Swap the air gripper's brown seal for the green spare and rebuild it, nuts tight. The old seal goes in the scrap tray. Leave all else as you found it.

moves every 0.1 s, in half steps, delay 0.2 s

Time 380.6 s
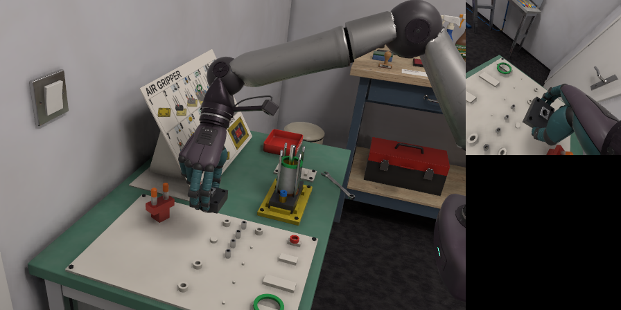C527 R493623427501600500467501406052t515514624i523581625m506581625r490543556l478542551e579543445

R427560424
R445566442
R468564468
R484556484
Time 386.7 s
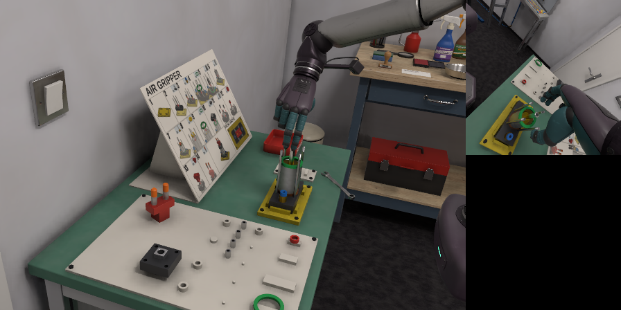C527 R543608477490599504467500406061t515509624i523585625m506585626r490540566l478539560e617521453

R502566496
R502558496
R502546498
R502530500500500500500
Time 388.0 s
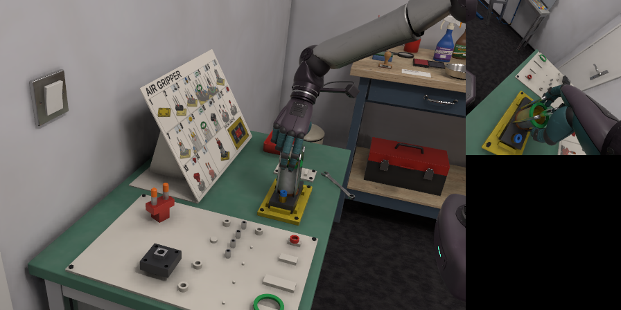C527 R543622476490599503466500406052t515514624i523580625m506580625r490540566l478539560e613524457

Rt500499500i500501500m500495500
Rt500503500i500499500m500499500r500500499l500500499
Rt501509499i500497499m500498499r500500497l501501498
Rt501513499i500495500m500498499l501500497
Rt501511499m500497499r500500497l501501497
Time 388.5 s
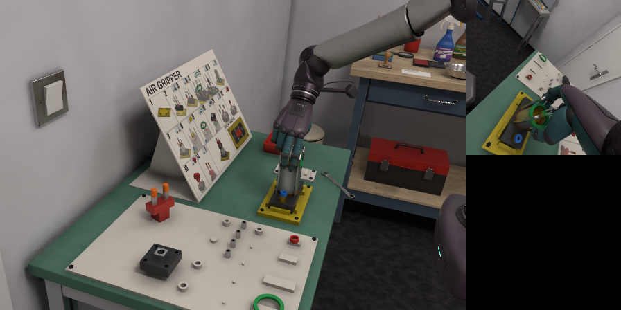C527 R543622476490599503466500406049t515513625i524578625m506576625r490540566l478539560e613524457

Rt500511499i499494500m500495499r500500497
Rt500510499i499493499m500494499r500500497l501500497
Rr500500497l500500498
Rr500500497l500500498
Rr500500497l500500498
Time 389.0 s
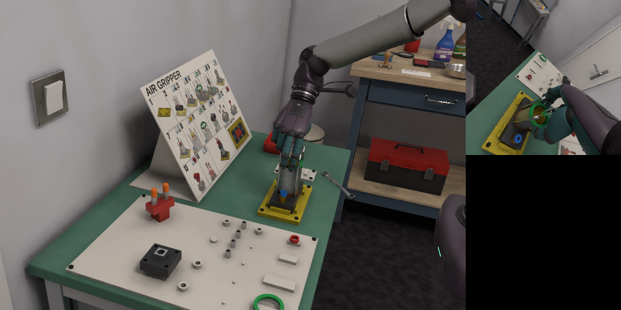C527 R543622476491599503466500406046t515516625i524577626m506576625r490540562l479540555e613524457

hold
R504498501r500501497l500501498
R504490501
R502478498
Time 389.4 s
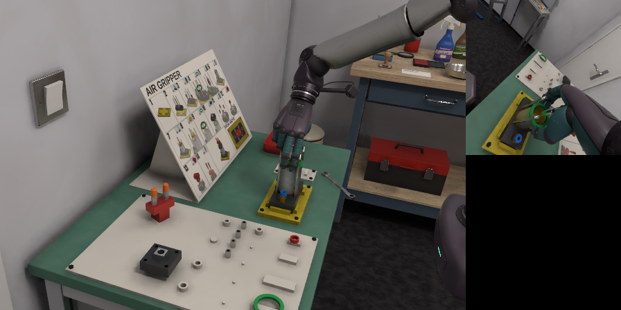C527 R543622476491600503466500406046t515515625i524577625m506576625r490540559l479540553e613524457

R502456500
R502436500r499501499l500501499
R502430500
R502434500
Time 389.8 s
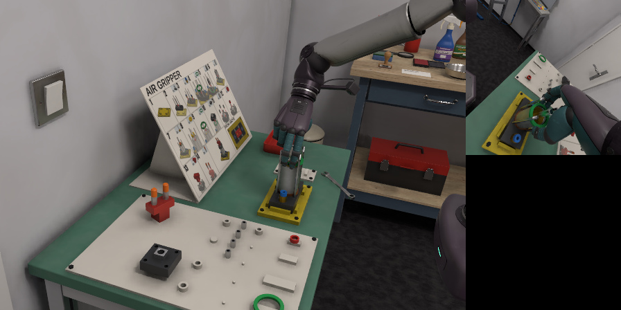C527 R543618476491600503466500406046t515515625i524577625m506576625r490541557l479541552e615523455

R502454498
hold
hold
hold
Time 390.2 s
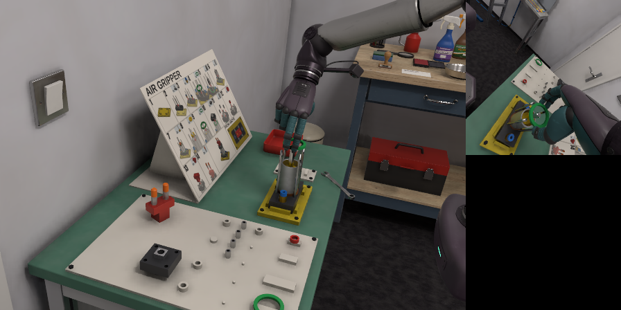C527 R543609476491599504466500406046t515515625i524577625m506576625r490542556l478542551e618521453

hold
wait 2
R498498482
R493498459
R486498424
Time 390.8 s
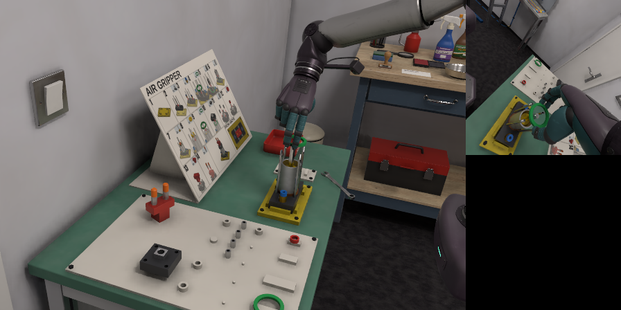C527 R543608476491600503466500406046t515515625i524577625m506576625r490542556l478542551e618521453

R481500395498500500500
R480510376
R479522366
R481538364
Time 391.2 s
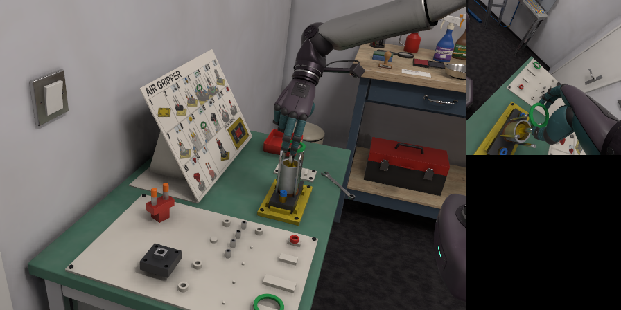C527 R541608464491600503466500406046t515515625i524577625m506576625r490542556l478542551e620519448

R483550367
R485560369500500500500
R486566371
R486568371
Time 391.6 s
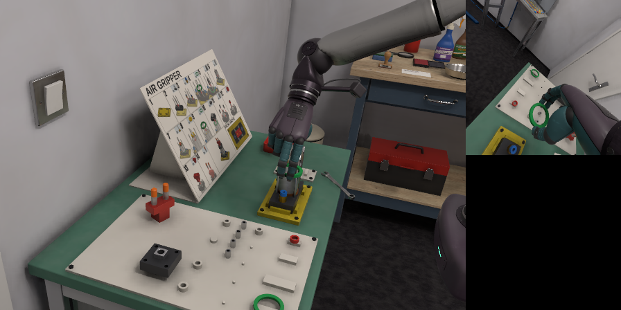C527 R537614443491600503466500406046t515515625i524577625m506576625r490542556l478542551e619519444

R486568371
R486568373e450514483
R488568377
R489574394
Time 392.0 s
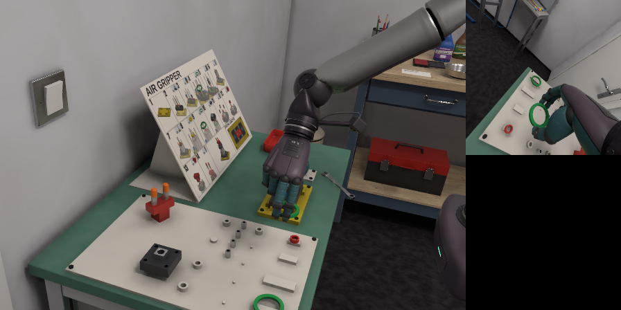C527 R534626422492600503466500406046t515515625i524577625m506576625r490542556l478542551e613521443

R493576416
R497572447
R499560474
R503546490
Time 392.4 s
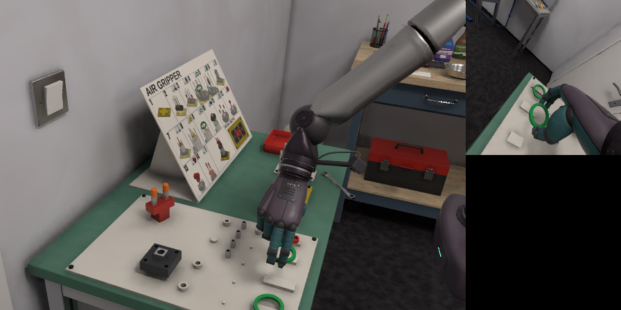C527 R531638406492600503466500406046t515515625i524577625m506576625r490542556l478542551e603525441

R502532498
Rt502511498r500501499
R502508500
hold
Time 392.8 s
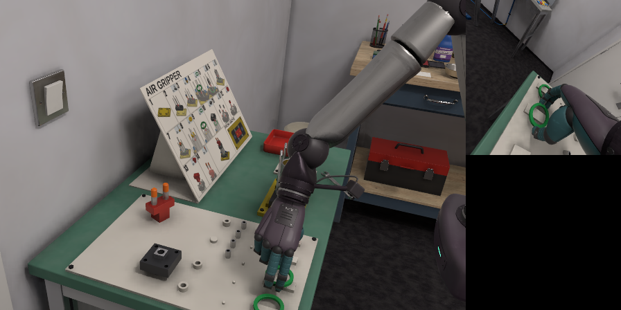C527 R531645403492600503466500406046t515515625i524577625m506576625r490542556l478542551e598527443

hold
hold
Rt500508499i500496499m500497499
Rt500503500i500499500m500499500
Rt500499500i500501500m500501500
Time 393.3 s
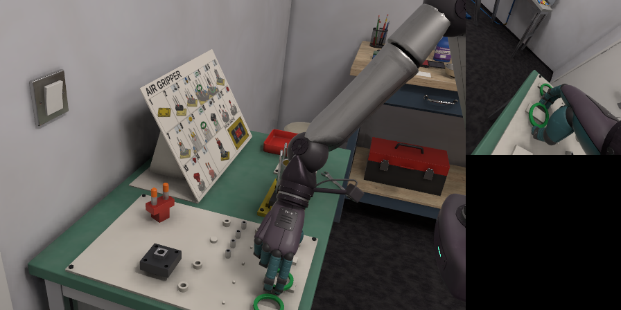C527 R531646403491600503466500406046t516515624i524577625m506576625r490543556l478542551e598528443

Rt500497500i500503500m500503500
Rt500495500i500505500m500505500
Rt500493500i500507500m500509500r500499504l500499504
Rt499496500i500505500m500506500r500499503l500499503
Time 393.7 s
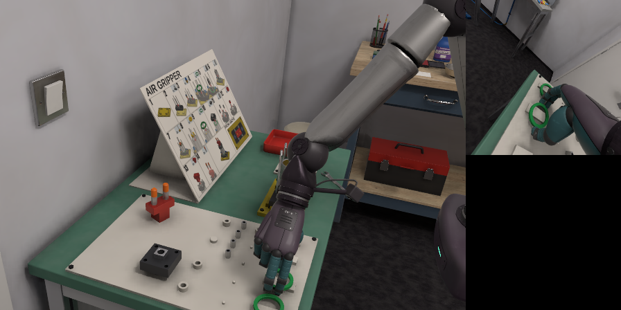C527 R531646403491600503466500406051t516513624i524579625m506578625r490543556l478542551e598528443

Rr500498507l501498506
Rr500499504l500499503
Rl500500503
Rr500500502l500500502
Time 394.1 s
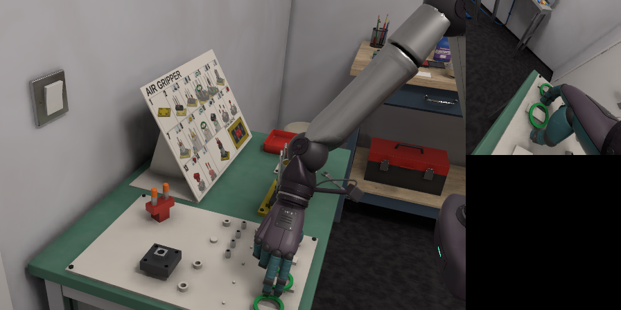C527 R531646403491600503466500406062t515508624i524585625m506585625r490541561l478540555e598528443

Rr500500502
Rr500500502
Rr500500502l501500501
hold
R502494502t500507500i500494500m500494500l501499501
R504478502t500513500i500488500m500488500
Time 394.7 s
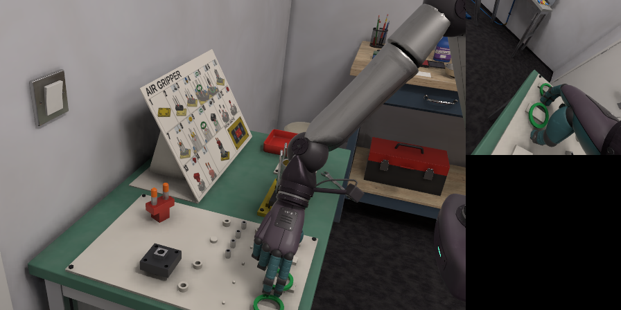C527 R531646403491600503466500406062t515508624i524585625m506585625r490541565l479540559e598528443

R503458506i500488500m500488500
R506434529500500498500t500511500i500488500m500488500r500500501
R511416556499500496500t500509500i500495500m500495500
R513410586t500504500i500495500m500495500
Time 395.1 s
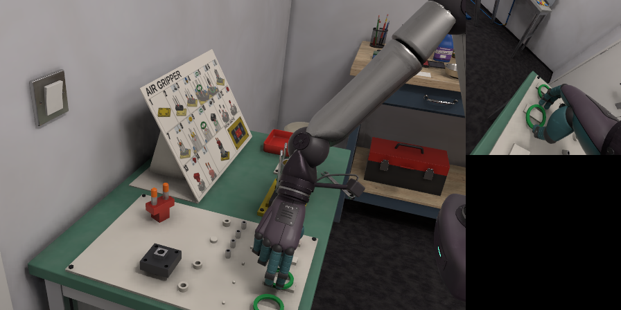C527 R531641404491600503466500406037t515521624i524572625m506572625r490541566l479539559e602525442

R517410605497502494500t500503500i500496500m500497500
R517412615497500494500t500500499i500498500m500499500
R519414619497500492500t500505499i499497499m500497499r500500499l500501499
R521416622499500492500t500501500i500499500m500499500l500501500
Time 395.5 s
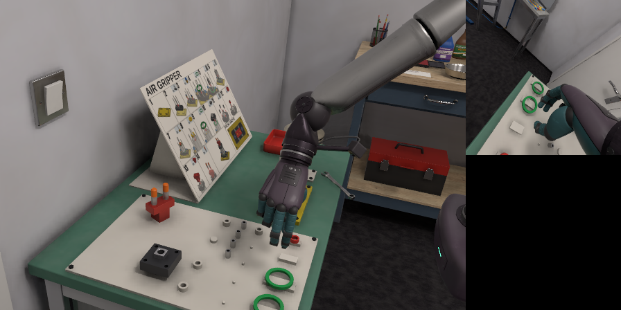C527 R533627419494600501466499406026t515526624i524567626m506567625r490540566l479539559e612521443

R520416624499500492500t500505499i500497499m500497499r500500498l500500499
R522422628499500492500t501507498i500496499m500496498r500500497l500500497
R523432632t500501500i500499500m500499500r500500501l500500501
R525452638499500496500t500502500i500499500m500499500r499500500l501500500
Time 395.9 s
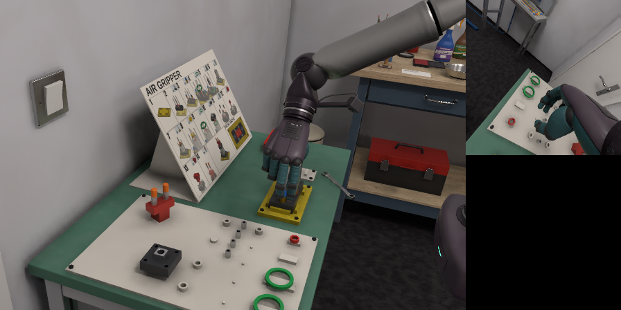C527 R536613438498600500466500406019t515531623i524564625m506564624r490540564l479539558e617519444

R526470641t499494502i500503501m500503502r500500502l500500502e488510531
R527486639t500497501r500500501
R526494630l500500501
R522500610
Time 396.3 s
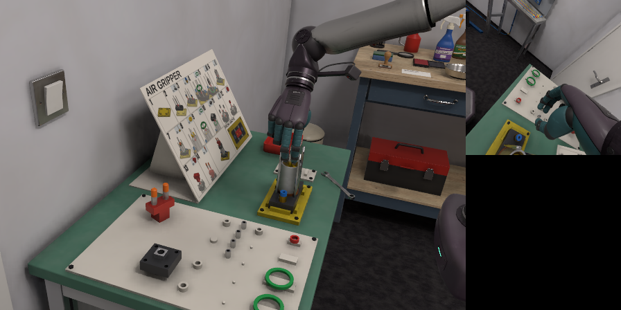C527 R540607460499600500466499406022t515529624i524565625m506565625r490540565l478539559e617520449

R520500583
R512500550
R507500525
hold
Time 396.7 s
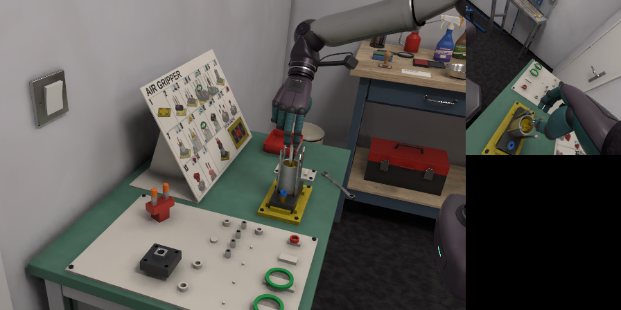C527 R543607475500600499466499406023t515528624i524566625m506566626r490540566l479539560e615523454

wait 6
R502498498
hold
hold
R500510498
R500522498
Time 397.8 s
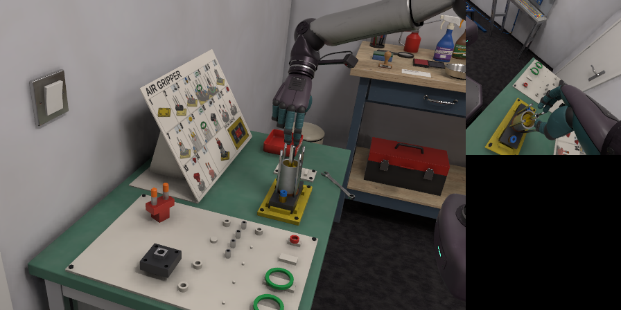C527 R543607476500600500466500406023t515528624i524566625m506566626r490540566l479539560e614523455

R501530496
R500532498500500498500
R500530498
R500526498
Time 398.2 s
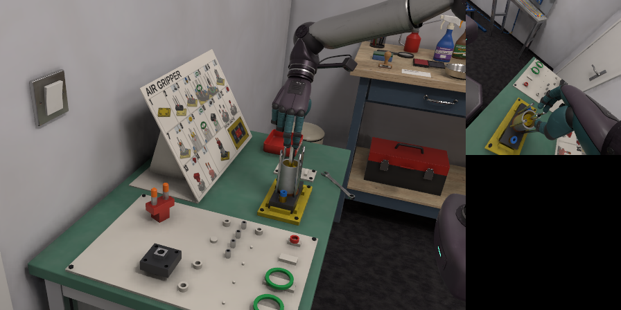C527 R543611476500600500466500406023t515528624i524566625m506566626r490540566l479539560e613523456

hold
R502508500
hold
hold
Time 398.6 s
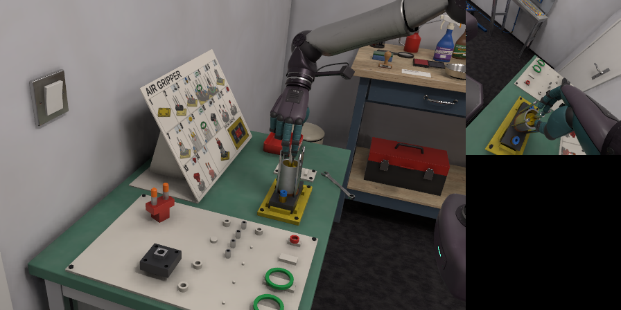C527 R543615476501600500466500406023t515528624i524566625m506566626r490540566l479539560e612524457

hold
Rt500505500i500495500m500494499
hold
R502498498i500495500
Rt500504500i500495500m500496500
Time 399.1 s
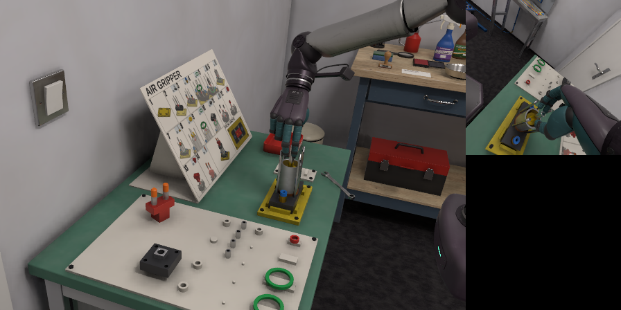C527 R543615476501600500466500406018t515530624i524564625m506563625r490540566l479539560e612524457

Rt500503500i500495500m500496500
Rt500504500i500495500
Rt500504500i500494500m500496500
Rt500499500i500497500m500496501
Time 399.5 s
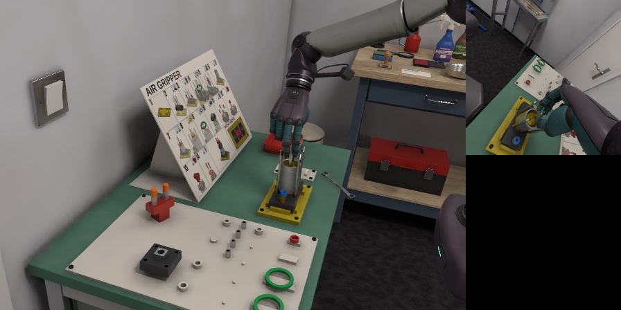C527 R543615476501600500466500406008t515535624i524557626m506557625r490540566l479539560e612524457

Ri500500499
Rt500505499i499497499m500500499
Rt501512497i499495498m500499498r500500498l500500499
Rt501514496i499493498m500498497r500500497l501500497
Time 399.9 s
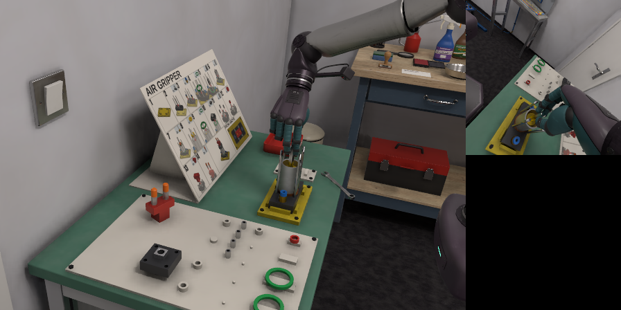C527 R543615476501600500466500406007t515533625i524555625m506554626r490540566l479539560e612524457

Rm500496498
Rt501510497i498493498r500500497
Rr500500497l501501498
Rl501500498
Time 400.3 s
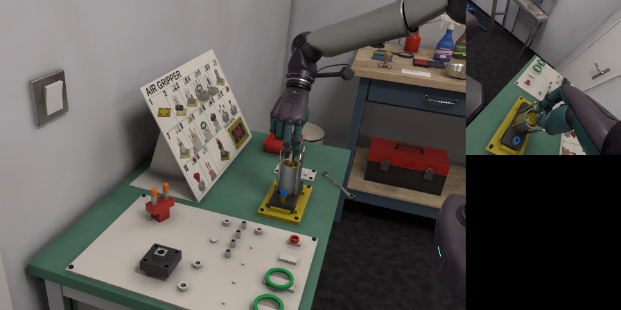C527 R543615476501600500466500406003t515537624i525555626m506555625r490540563l479539557e612524457

Rr500500497l500500498
Rl500500498
hold
Rr500501497l500501498
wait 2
